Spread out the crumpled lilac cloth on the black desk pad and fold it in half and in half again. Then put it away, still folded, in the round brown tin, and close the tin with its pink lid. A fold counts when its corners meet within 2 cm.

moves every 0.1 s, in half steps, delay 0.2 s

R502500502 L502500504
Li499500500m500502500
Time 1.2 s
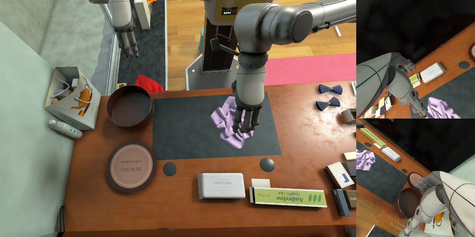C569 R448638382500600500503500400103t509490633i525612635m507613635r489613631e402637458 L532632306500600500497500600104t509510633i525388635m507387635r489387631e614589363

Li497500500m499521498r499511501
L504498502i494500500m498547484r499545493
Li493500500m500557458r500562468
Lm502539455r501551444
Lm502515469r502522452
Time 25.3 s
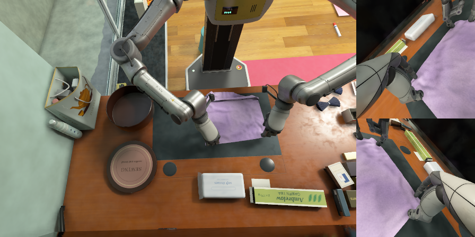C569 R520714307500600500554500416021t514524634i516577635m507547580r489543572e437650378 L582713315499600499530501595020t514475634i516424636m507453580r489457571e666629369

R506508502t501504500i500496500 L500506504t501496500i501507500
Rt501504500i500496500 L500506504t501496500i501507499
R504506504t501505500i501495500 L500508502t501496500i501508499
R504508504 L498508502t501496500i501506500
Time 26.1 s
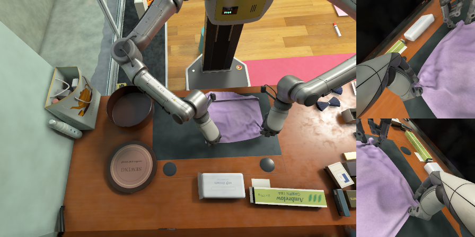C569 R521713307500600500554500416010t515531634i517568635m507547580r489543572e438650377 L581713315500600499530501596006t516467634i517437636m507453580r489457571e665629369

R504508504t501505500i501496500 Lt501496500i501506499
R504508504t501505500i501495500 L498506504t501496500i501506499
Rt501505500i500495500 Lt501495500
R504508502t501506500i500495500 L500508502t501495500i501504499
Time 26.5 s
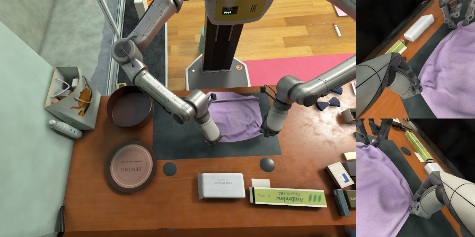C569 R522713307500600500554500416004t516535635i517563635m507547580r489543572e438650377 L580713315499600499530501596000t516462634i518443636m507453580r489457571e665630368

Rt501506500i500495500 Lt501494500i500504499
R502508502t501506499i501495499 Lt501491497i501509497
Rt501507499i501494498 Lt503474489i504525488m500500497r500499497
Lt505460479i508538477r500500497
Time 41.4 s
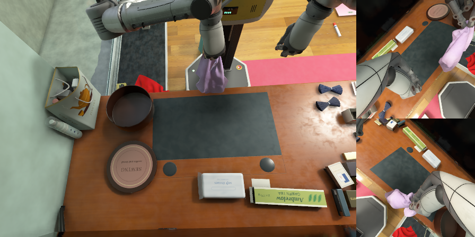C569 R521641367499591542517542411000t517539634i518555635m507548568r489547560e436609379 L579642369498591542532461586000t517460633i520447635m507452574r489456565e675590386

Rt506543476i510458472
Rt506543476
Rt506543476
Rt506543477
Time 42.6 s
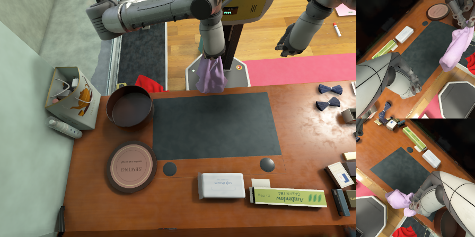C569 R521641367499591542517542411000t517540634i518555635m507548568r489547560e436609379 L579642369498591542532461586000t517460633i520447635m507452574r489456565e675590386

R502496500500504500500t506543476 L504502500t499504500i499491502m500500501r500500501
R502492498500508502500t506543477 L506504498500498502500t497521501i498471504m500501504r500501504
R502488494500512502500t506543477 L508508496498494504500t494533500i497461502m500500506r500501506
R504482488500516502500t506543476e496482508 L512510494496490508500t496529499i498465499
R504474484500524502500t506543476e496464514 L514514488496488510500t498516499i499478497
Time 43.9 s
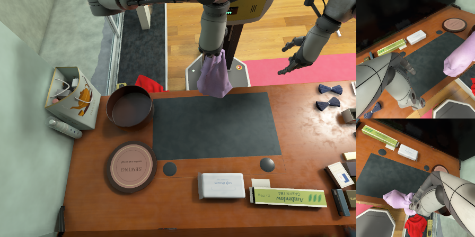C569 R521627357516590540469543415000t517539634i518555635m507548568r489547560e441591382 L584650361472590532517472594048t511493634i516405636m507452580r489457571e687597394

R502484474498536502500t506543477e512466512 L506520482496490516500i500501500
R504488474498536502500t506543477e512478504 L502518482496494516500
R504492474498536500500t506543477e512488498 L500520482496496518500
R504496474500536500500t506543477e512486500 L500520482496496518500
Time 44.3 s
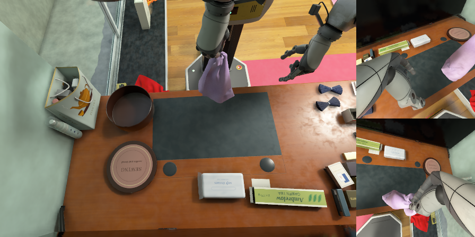C569 R521622350525591534446542427000t517539634i518555635m507548568r489547560e444582384 L585655356459587527512476596047t512492634i516406635m507452580r489457571e691601398

R506496474500536500500t506543477e514480502 L498518482496496518500
R506494474498536502500t506543477e514484500 L498518482496496518500
R504496474498536502500t506543477e514492496 L500520482496496518500
R504496474500536500500t506543477e514496494 L498522482496496518500
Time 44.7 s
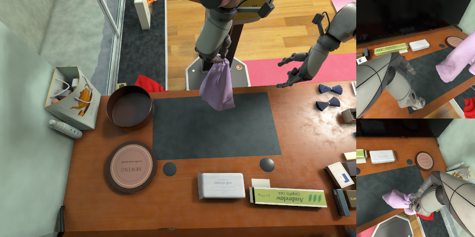C569 R522621342534591525426542447000t517539634i518555635m507548568r489547560e449577383 L584659351446581523512480597047t512492634i516407635m507452580r489457571e695608400

R504496474500536500500t506543477e516490496 L498520482496496518500
R506496476498536500500t506543477e518482500 L498520482498496518500
R508496476498536500500t506543477e518484498 L498520484498496520500
R506494476500536500500t506543477e518494494 L498520482496496520500
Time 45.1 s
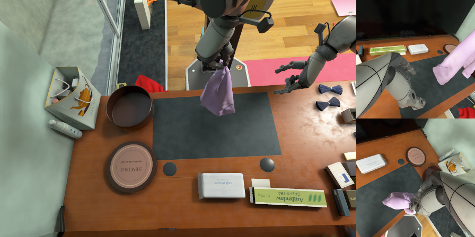C569 R523620337539591516416542467000t517539634i518555635m507548568r489547560e453575382 L582663347436574520512483598047t512492634i516407635m507452580r489457571e696613400

R504496474500536500500t506543477e518500490 L498520482496496518500
R504496474498536500500t506543477 L498520482496498516500
R506496476498534500500t506543477 L498518484496498516500
R506496480500528500500t506543477 L498516486498496516500
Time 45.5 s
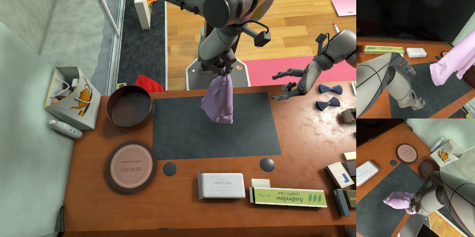C569 R523620330542591504410543491000t517539634i518555635m507548568r489547560e458573381 L581667342426565518512487598047t512492634i516407635m507452580r489457571e697620400

R506496484500524502500t506543477e516494496 L500514488498496512500
R504498490500518502500t506543477e512488502 L502510492498498508500
R504498496498510500500t506543477e506490504 L502506498498498506500
R502498498498506500500t506543477 L502502500
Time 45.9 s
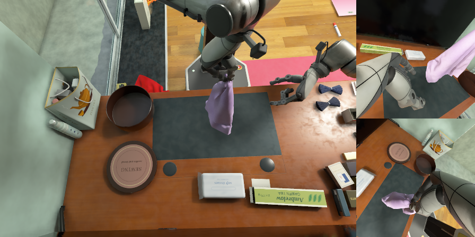C569 R524619325542591496410542510000t517539634i518554635m507548568r489547560e462572379 L580670339420558515511489599047t512492634i516407635m507452580r489457571e697626400

R502498502500502500500t506543477 L502502500500500502500
Rt506543477 L502500500
Rt506543477
Rt506543477
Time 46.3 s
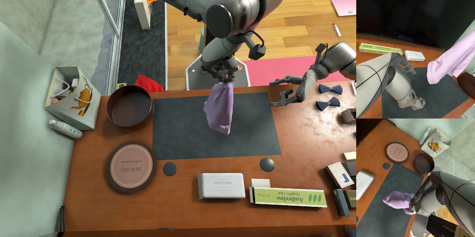C569 R524619324542591494410542513000t517539634i518554635m507548568r489547560e464570380 L580671338419556515511490599047t512492634i516407635m507452580r489457571e698628400

R502500502t506543477
Rt506543477
Rt506543477
Rt506543477
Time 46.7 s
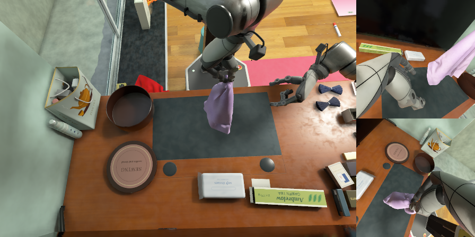C569 R524619324542591494410542513000t517539634i518554635m507548568r489547560e464570380 L580670338419556515511490599047t512492634i516407635m507452580r489457571e698628400

Rt506543477
Rt506543477
Rt506543477
Rt506543477
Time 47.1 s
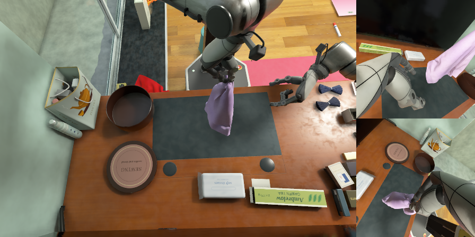C569 R524619324542591494410542513000t517539634i518554635m507548568r489547560e464570379 L580670338419556515511490599047t512492634i516407635m507452580r489457571e698628400

Rt506543477
Rt506543477
Rt506543477
Rt506543477
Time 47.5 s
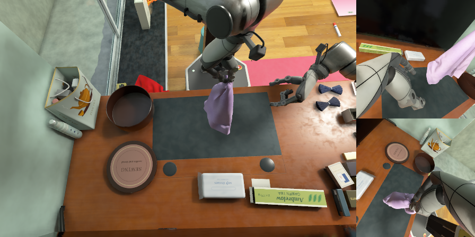C569 R524619324542591494410542513000t517539634i518554635m507548568r489547560e464570379 L580670338419556515511490599047t512492634i516407635m507452580r489457571e698628400

Rt506543477
Rt506543477
Rt506543477
Rt506543477
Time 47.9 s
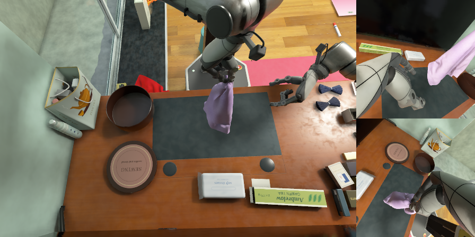C569 R524619324542591494410542513000t517539634i518554635m507548568r489547560e464570379 L580670338419556515511490599047t512492634i516407635m507452580r489457571e698628400

Rt506543477
Rt506543477
Rt506543477
Rt506543477
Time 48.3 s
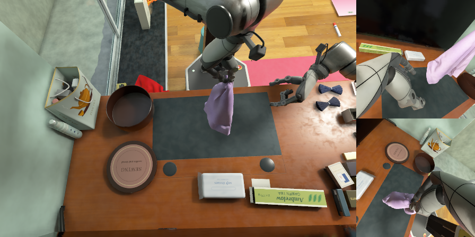C569 R524619324542591494410542513000t517539634i518554635m507548568r489547560e464570379 L580670338419556515511490599047t512492634i516407635m507452580r489457571e698628400

Rt506543477
Rt506543477
Rt506543477
Rt506543477
Rt506543477
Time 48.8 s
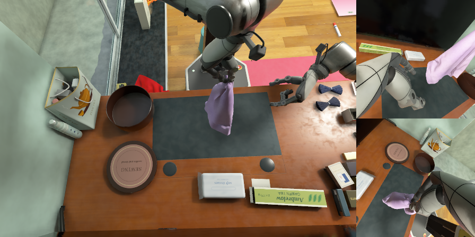C569 R524619324542591494410542513000t517539634i518554635m507548568r489547560e464570379 L580670338419556515511490599047t512492634i516407635m507452580r489457571e698628400

Rt506543477
Rt506543477
Rt506543477
Rt506543477
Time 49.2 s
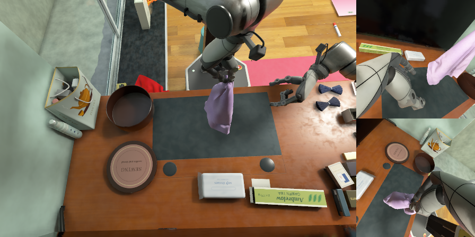C569 R524619324542591494410542513000t517539634i518554635m507548568r489547560e464570379 L580670338419556515511490599047t512492634i516407635m507452580r489457571e698628400

Rt506543477
Rt506543477
Rt506543477
Rt506543477
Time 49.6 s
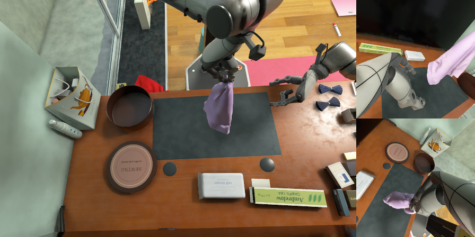C569 R524619324542591494410542513000t517539634i518554635m507548568r489547560e464570379 L580670338419556515511490599047t512492634i516407635m507452580r489457571e698628400

Rt506543477
Rt506543477 L500500502t500498500i500503500
Rt506543477 L494498502500498500500t501495500i500506500
Rt506543477 L484496504500496500500t501492500i500509500
Rt506543477 L472496506500492500500t502490500i500510500e474478466
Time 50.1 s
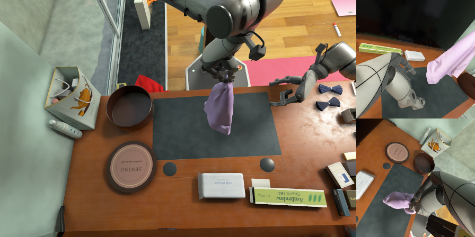C569 R524619324542591494410542513000t517539634i518555635m507548568r489547560e464570379 L579670338419556514510490599043t512490634i516410635m507452580r489457571e697627399

Rt506543477 L462494504500490500500t502490500i500505500
Rt506543477 L454492502498488498500t501492500i500505500
Rt506543477 L448490502498484498500t499499500i500506499m500501500
Rt506543477 L444488504498484500500t499504500i500501500
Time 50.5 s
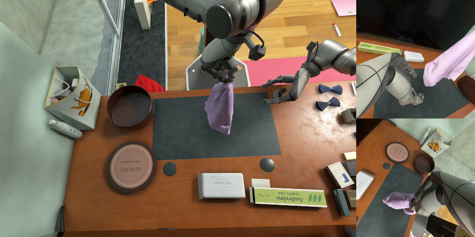C569 R524619324542591494410542513000t517539634i518555635m507548568r489547560e464570379 L572670339418556510505490599028t514480634i516418635m507452580r489457571e694625395

Rt506543477 L444490504498484500500t500501500i500501500
Rt506543477 L444490504498484498500t501496500
Rt506543477 L446490504500484500500t501484498i502515497m500500499r500500499
Rt506543477 L450490506500486500500t500500501i500499500
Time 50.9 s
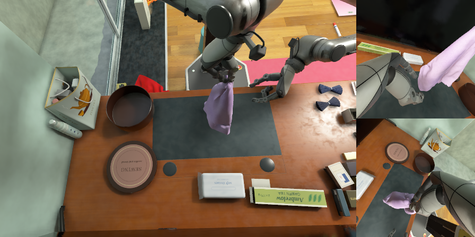C569 R524619324542591494410542513000t517539634i518555635m507548568r489547560e464570379 L559667338417556499493492599027t514480634i516421635m507453580r489457571e686632385

Rt506543477 L460494506498488500500t499502501i499497501m499500501r500500501
Rt506543477 L472496506498492500500t499505501r500500501e456506468
Rt506543477 L484498504500494500500
Rt506543477
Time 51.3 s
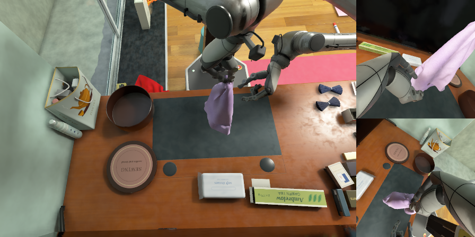C569 R524619324542591494410542513000t517539634i518555635m507548568r489547560e464570379 L548665339418556491483492598022t514476635i516423636m506453580r489457571e673637374

Rt506543477 L500500502
Rt506543477
Rt506543477
Rt506543477
Rt506543477
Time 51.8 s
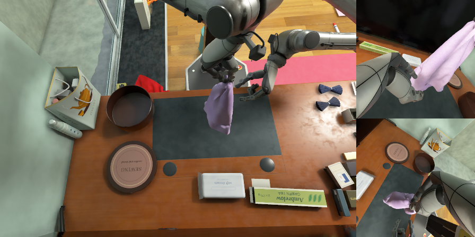C569 R524619324542591494410542513000t517539634i518555635m507548568r489547560e464570379 L547665339418556490482492598022t514476634i516423636m506453580r489457571e671637373

Rt506543477
Rt506543477 L498500502500502500500
Rt506543477 L494500500
Rt506543477 L486498500498504500500
Rt506543477 L478498498498508500500
Rt506543477 L472498496498510500500
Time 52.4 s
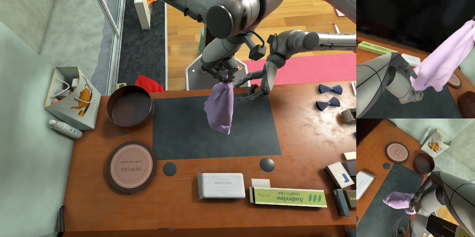C569 R524619324542591494410542513000t517539634i518555635m507548568r489547560e464570379 L546665338418556491483492598022t514476634i516423636m506453580r489457571e671637373

Rt506543477 L472496496498510500500
Rt506543477 L472496496498508500500
Rt506543477 L472496496498508500500
Rt506543477 L478496498500508500500
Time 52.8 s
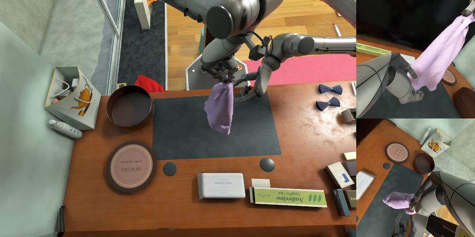C569 R524619324542591494410542513000t517539634i518555635m507548568r489547560e464570379 L540665337418557496490493599022t514476634i516423636m506453580r489457571e666636370

Rt506543477 L486498500
Rt506543477 L494500500498502500500
Rt506543477
Rt506543477
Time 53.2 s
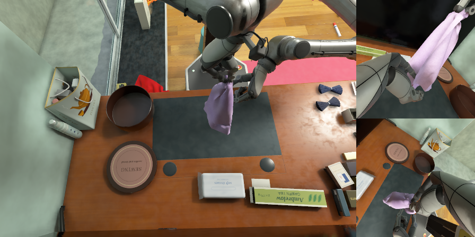C569 R524619324542591494410542513000t517539634i518555635m507548568r489547560e464570379 L535664337418557499495494600022t514476634i516423636m506453580r489457571e663636368

Rt506543477 Lt500498500i500502500
Rt506543477 Lt501494500i500505500
Rt506543477 Lt501494500i500506500
Rt506543477 Lt501495500i500506500
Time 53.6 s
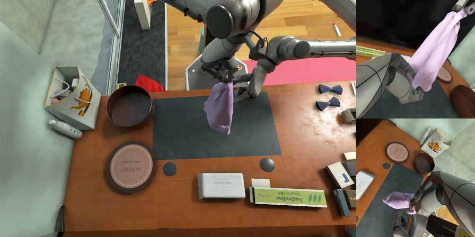C569 R524619324542591494410542513000t517539634i518555635m507548568r489547560e464570379 L535664337418557499495494600021t514475634i516423636m506453580r489457571e662636367

Rt506543477 Lt501495500i500506500
Rt506543477 Lt501496500i500506500
Rt506543477 Lt501496500i500507500
Rt506543477 Lt501495500i501507500
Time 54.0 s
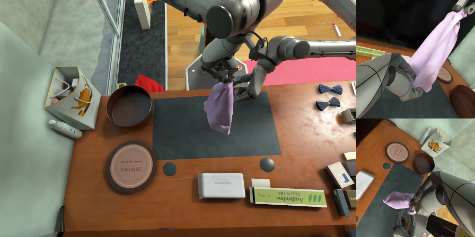C569 R524619324542591494410542513000t517539634i518555635m507548568r489547560e464570379 L535664337418557499495494600010t515468634i517431636m506453580r489457571e662636367

Rt506543477 Lt501495500i501507500
Rt506543477 Lt501495500i501507500
Rt506543477 Lt501495500i501507499
Rt506543477 Lt501495500i501508498
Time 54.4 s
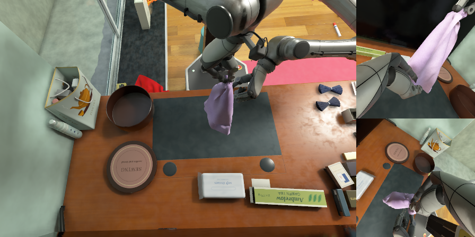C569 R524619324542591494410542513000t517539634i518555635m507548568r489547560e464570379 L535664337418557499495494600000t516462634i518439636m506453580r489457571e662636367

Rt506543477 Lt501495500
Rt506543477 Lt501494500
Rt506543477 Li500503499
Rt506543477 Lt502485495i502514495m501500499r500500499
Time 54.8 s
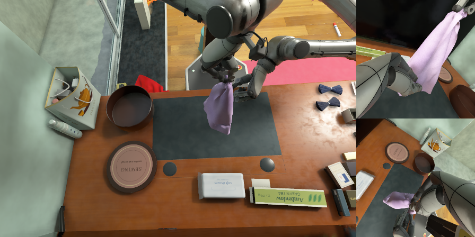C569 R524619324542591494410542513000t517539634i518555635m507548568r489547560e464570379 L535664337418557499495494600000t517459635i518443636m506453580r489457571e662636367

Rt506543477 Lt504469486i506530485m501500497r500500497
Rt506543477 Lt506456475i509543473m500500496r500500497
Rt506543477 Lt507455474i510543472m500500496r500500497
Rt506543477 Lt507455474m500500497r500500497
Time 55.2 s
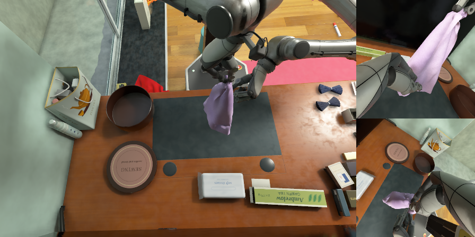C569 R524619324542591494410542513000t517539634i518555635m507548568r489547560e464570379 L535664337418557499495494600000t517458635i518444636m507453578r489457569e662636367

Rt506543477 Lt506455474m500500497r500500497
Rt506543477 Lt507456474m500500497r500500497
Rt506543477 Lt507456474m500500497r500499497
Rt506543477 Lt507456474m500500497r500499497
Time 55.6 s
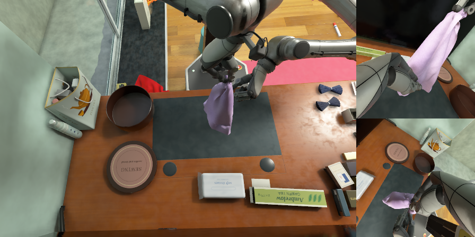C569 R524619324542591494410542513000t517539634i518555635m507548568r489547560e464570379 L535664337418557499495494600000t517458635i518444636m507453574r489457566e662636367

Rt506543477 Lt507456474m500500497r500499497
Rt506543477 Lt507456474m500499497r500499498
Rt506543477 Lt506456474
Rt506543477 Lt506456475m500499498r500498499
Rt506543477 Lt506456475m500499499
Rt506543477 Lt506456475
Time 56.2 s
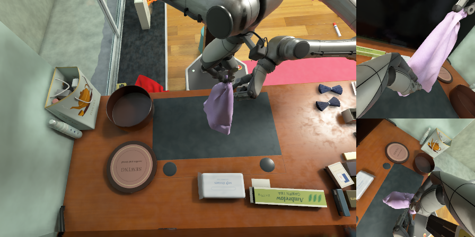C569 R524619324542591494410542513000t517539634i518555635m507548568r489547560e464570379 L535664337418557499495494600000t517458635i518444636m507452569r489455561e662636367

Rt506543477 Lt507456475
Rt506543477 Lt507456475
Rt506543477 Lt507456475
Rt506543477 Lt507456475
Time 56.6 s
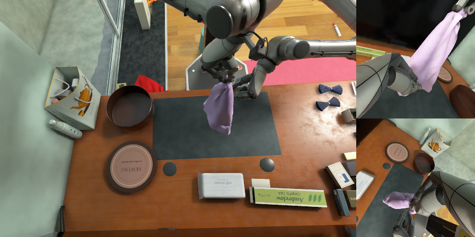C569 R524619324542591494410542513000t517540634i518555635m507548568r489547560e464570379 L535664337418557499495494600000t517458635i518444636m507451568r489453560e662636367

Rt506543477 Lt507456475
Rt506543477 Lt507456475
Rt506543477 Lt507456475
Rt506543477 Lt507456475
Rt506543477 Lt507456474
Rt506543477 Lt507456475
Rt506543477 Lt506456475
Rt506543477 Lt506456475
Rt506543477 Lt507456475
Rt506543477 Lt507456475
Rt506543477 Lt507456475
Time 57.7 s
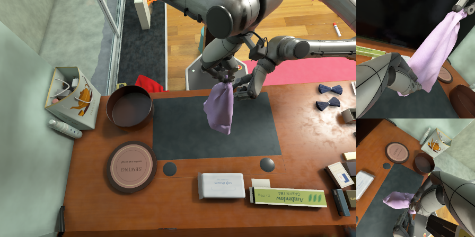C569 R524619324542591494410542513000t517540634i518555635m507548568r489547560e464570379 L535664337418557499495494600000t517458635i518444636m507451568r489453560e662636367

Rt506543477 Lt507456474
Rt506543477 Lt507456474
Rt506543477 Lt507456475
Rt506543477 Lt506456475
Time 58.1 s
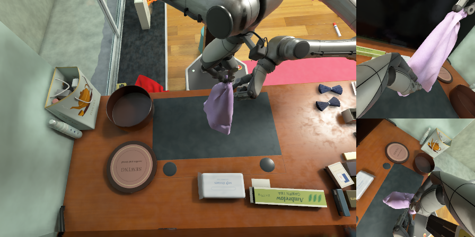C569 R524619324542591494410542513000t517540634i518555635m507548568r489547560e464570379 L535664337418557499495494600000t517458635i518444636m507451568r489453560e662636367

Rt506543477 Lt506456475
Rt506543477 L506496500t506456475
R504500498t506543477 L510494498500500498500t507456475
R504500494500498502500t506543477 L518492494500500494500t507456475
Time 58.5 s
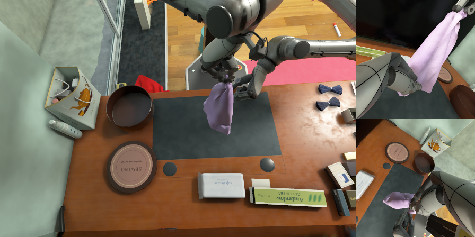C569 R524619324542591494410542513000t517540634i518555635m507548568r489547560e464570379 L535664337418557499495494600000t517458635i518444636m507451568r489453560e663636368

R504500492t506543477 L526488490500500492500t506456475
R504502488500498502500t506543477 L534482484500500490500t506456475
R502502484500496504500t506543477 L540480480500502488500t507456475
R502504480500496504500t506543477 L546476474498502486500t507456475
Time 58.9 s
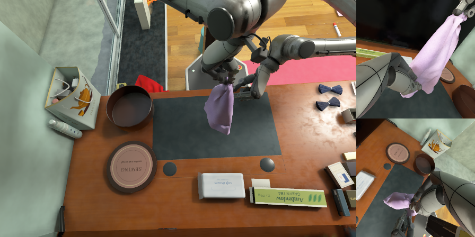C569 R524619322541591495410541512000t517540634i518555635m507548568r489547560e465570378 L538663335420560499495495600000t517458635i518444636m507451568r489453560e664632368

R506504478498496504500t506543477 L548476470498502486500t507456475
R506506474496496506500t506543477 L550472466498502484500t507456475
R506508472496496506500t506543477 L550470464500502482500t507456475
R508510468494496504500t506543477 L548470460500500482500t507456475
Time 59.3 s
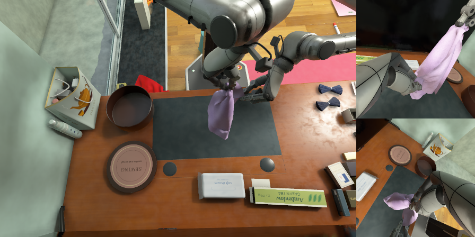C569 R525620317538592496408538509000t517540634i518555635m507548568r489547560e470571376 L549658328427569499496496600000t517458635i518444636m507451568r489453560e671621373

R508510464492496504500t506543477 L548470454498500482500t507456475
R510512462490496506500t506543477 L548468452498502482500t507456475
R510512462490498504500t506543477 L548468450498502482500t507456475
R512514462490498504500t506543477 L548468450498500482500t507456475
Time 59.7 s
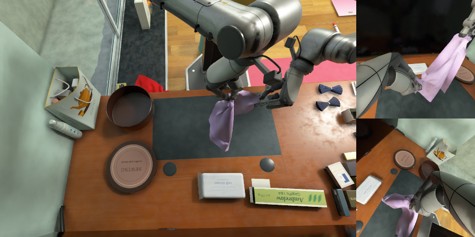C569 R525622309535593493407535504000t517540634i518555635m507548568r489547560e475573372 L560651318438578499496498600000t517458635i518444636m507451568r489453560e673613375

R510516460490496504500t506543477 L546472450498500482500t506456475
R512518460490496506500t506543477 L542472448498502480500t506456475
R514520460490496506500t506543477 L540476446498500480500t506456475
R518524460492496504500t506543477 L540478446500500482500t506456475
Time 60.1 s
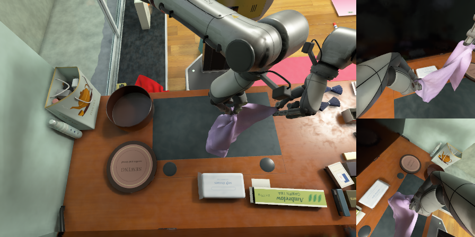C569 R527625301533594489406533500000t517540634i518555635m507548568r489547560e479575370 L569646308448585499496499600000t517458635i518443636m507451568r489453560e672610376

R518528458492496504500t506542477 L538482446500500482500t506456475
R518530460492498504500t506542477 L534484446498500482500t506456475
R516528462492498504500t506542477 L532486448498498482500t506456475
R516524468494498504500t506542477 L528488458500498484500t506456475
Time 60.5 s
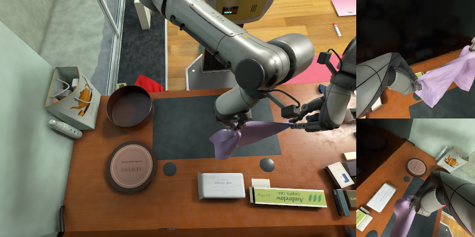C569 R530631291530594485404529495000t517540634i518555635m507548568r489547560e486579366 L577641295461592500497499600000t517458635i518443636m507451568r489453560e668606373

R514522474496498504500t506542477 L522490466500500488500t506456475
R512516482496498504500t506542477 L516494474498500492500t506456475
R508508490496498502500t506542477 L512496484498498494500t506456475
R504502496t506542477 L508496494t506456475
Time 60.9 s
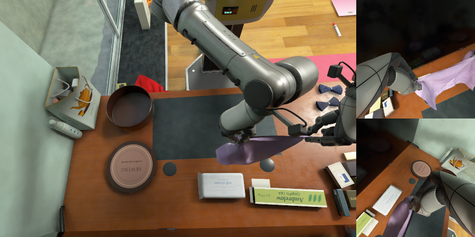C569 R533637283527595482404526493000t517540634i518555635m507548568r489547560e492583362 L584639285471596500497499600000t517458635i518443636m507451568r489453560e662604370

R502500500t506542477 Lt506456475
Rt506542477 Lt506456475
Rt506542477 Lt506456475
Rt506542477 Lt506456475
